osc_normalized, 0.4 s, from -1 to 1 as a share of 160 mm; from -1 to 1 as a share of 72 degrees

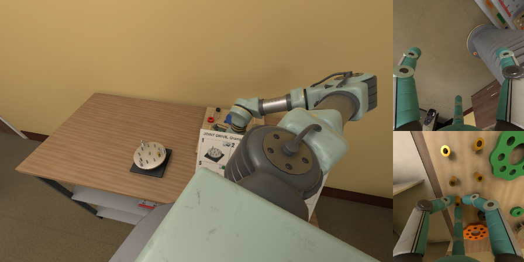R 162 -536 47, 0 0 -100, -34 -94 0, 18, tips 0 -17 147, 15 9 146, -14 8 146. L 345 291 429, 0 0 -100, 0 -100 0, 142, tips 0 82 147, 71 -41 147, -71 -41 147. Base. Head -58 48. Camera 65 -68 676, 35 -57 -74, -85 -53 0

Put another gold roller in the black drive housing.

[0.003, 0.008, -0.004, 0.000, 0.000, 0.000, 0.75, 0.000, 0.000, 0.000, 0.000, 0.000, 0.000, 0.000, 0.000, 0.000, 0.000, 0.000, 0.000, 0.000, 0.000, 0.000, -1.00, 0.000, 0.000, 0.000, 0.000, 0.000, 0.000, 0.000, 0.000, 0.000, 0.000, 0.000, 0.000, 0.000, 0.000]
